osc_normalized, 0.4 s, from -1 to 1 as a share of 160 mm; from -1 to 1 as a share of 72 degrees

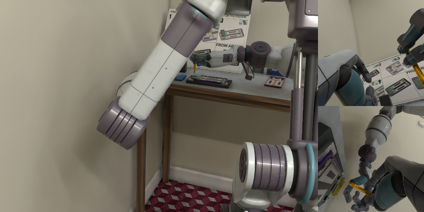R 529 289 932, 59 80 -8, -81 59 3, 3, tips 21 44 153, 33 68 155, 8 68 154. L 616 390 903, 88 -31 -36, -41 -11 -91, 3, tips 24 -41 133, 27 -75 135, 9 -54 93. Base. Camera -870 237 1254, 92 13 -37, 16 -99 3

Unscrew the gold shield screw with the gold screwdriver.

[0.001, -0.003, 0.014, 0.000, 0.000, 0.000, 1.00, 0.000, 0.000, 0.000, 0.000, 0.000, 0.000, 0.000, 0.000, 0.000, 0.000, 0.000, 0.000, 0.000, 0.000, 0.000, 0.95, 0.000, 0.000, 0.000, 0.000, 0.000, 0.000, 0.000, 0.000, 0.000, 0.000, 0.000, 0.000]
